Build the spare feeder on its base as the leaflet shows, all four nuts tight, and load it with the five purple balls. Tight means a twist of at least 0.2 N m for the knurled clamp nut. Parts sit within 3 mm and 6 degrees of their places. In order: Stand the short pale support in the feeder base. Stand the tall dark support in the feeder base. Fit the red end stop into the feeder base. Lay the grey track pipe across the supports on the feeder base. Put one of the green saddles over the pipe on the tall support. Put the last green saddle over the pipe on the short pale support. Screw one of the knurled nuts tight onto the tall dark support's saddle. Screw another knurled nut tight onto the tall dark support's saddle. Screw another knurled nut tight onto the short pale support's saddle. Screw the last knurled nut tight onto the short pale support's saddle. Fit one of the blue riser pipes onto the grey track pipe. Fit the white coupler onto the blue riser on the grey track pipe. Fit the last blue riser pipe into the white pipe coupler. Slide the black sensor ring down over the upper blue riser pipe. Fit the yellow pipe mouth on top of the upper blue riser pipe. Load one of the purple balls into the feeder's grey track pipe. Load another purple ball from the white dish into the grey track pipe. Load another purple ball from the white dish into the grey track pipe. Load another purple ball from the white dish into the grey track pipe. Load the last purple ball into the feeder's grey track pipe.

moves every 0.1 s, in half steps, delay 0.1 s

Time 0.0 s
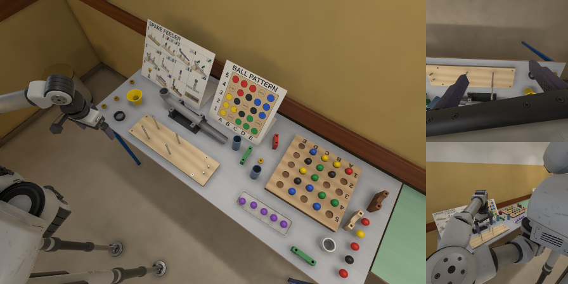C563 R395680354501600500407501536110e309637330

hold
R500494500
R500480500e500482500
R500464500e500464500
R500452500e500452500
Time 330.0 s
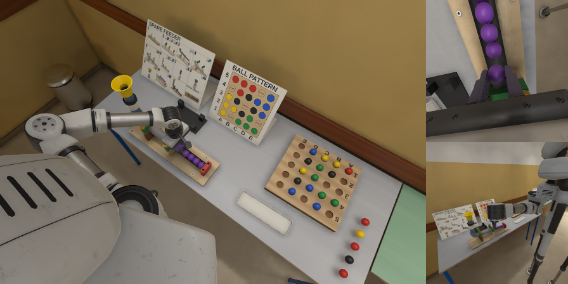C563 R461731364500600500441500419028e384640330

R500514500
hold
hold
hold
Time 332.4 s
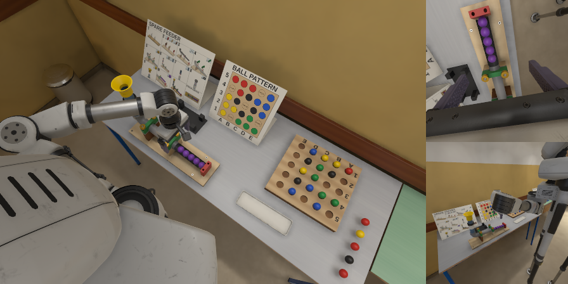C563 R464694354500600500441500420110e381625320

hold
hold
hold
hold
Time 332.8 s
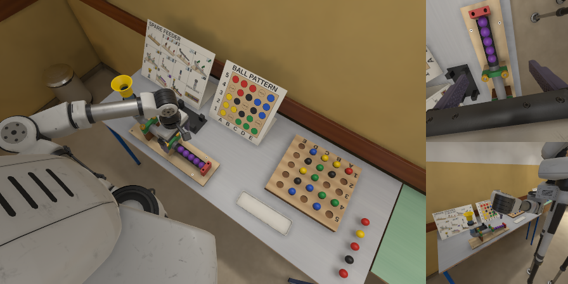C563 R464694354500600500441500420110e381625320

done
